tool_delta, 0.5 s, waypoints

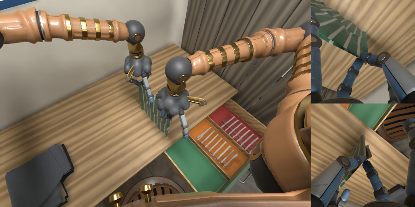R 69 613 333, 0 100 0, -87 1 -49, 0, tips 0 -9 180, 115 0 177, 1 11 180, -115 0 177. L -80 612 522, 0 100 0, -88 0 -48, 1, tips 0 7 179, 127 0 173, 0 -13 179, -115 0 177. Base. Head -15 57. Camera 1741, 0 84 54, 100 0 0

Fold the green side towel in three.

R497494506500500500499t500510494i500500500m499485492r500500499 L500491508500500500499t500491495i503500498m500513493r500500499 B500500500
